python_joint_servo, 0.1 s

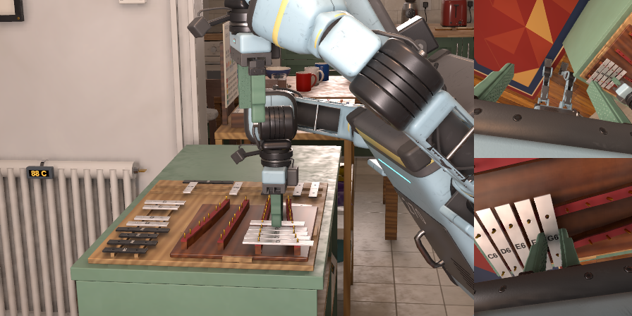R joints 126 51 -84 136 98 -95 103, 363 -193 58, 0 -1 -100, -31 -95 1, 19. L joints 164 25 -89 76 -55 115 -121, 471 146 366, 0 0 -100, 0 -100 0, 110. Torso joints 325. Base. Camera 679 1368 600, -14 -96 -25, -99 16 -3
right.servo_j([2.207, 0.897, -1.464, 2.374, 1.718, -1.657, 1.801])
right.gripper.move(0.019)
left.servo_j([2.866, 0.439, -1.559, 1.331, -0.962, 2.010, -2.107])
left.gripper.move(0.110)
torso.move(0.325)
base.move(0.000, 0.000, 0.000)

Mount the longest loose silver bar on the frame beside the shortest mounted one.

right.gripper.move(0.033)
